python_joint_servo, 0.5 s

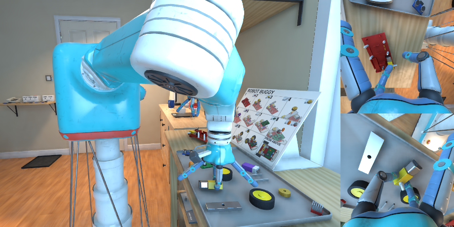R joints 40 88 -61 132 74 -70 -9, 304 -371 832, 0 1 -100, 41 91 1, 17, tips 0 -3 121, 100 0 105, 0 28 129, -97 0 108. L joints 82 34 -67 96 -85 85 -57, 418 35 956, -11 -18 -98, -70 -69 21, 33, tips 0 23 123, 97 0 108, 0 -23 123, -98 0 107. Torso joints 432. Base. Camera 63 -761 1111, 27 95 -17, 96 -27 -1
right.servo_j([0.697, 1.530, -1.073, 2.297, 1.294, -1.222, -0.162])
right.gripper.move(0.017)
right.move_thumb(0.000, -0.003, 0.121)
right.move_index(0.100, 0.000, 0.105)
right.move_middle(0.000, 0.028, 0.129)
right.move_ring(-0.097, 0.000, 0.108)
left.servo_j([1.430, 0.592, -1.169, 1.681, -1.486, 1.489, -1.003])
left.gripper.move(0.033)
left.move_thumb(0.000, 0.023, 0.123)
left.move_index(0.097, 0.000, 0.108)
left.move_middle(0.000, -0.023, 0.123)
left.move_ring(-0.098, 0.000, 0.107)
torso.move(0.432)
base.move(0.000, 0.000, 0.000)

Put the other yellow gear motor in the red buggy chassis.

right.servo_j([0.703, 1.511, -1.076, 2.292, 1.288, -1.236, -0.151])
right.gripper.move(0.033)
right.move_thumb(0.000, -0.018, 0.121)
right.move_index(0.098, 0.000, 0.107)
right.move_middle(0.000, 0.035, 0.125)
left.move_thumb(0.000, 0.024, 0.122)
left.move_index(0.098, 0.000, 0.106)
left.move_ring(-0.098, 0.000, 0.106)
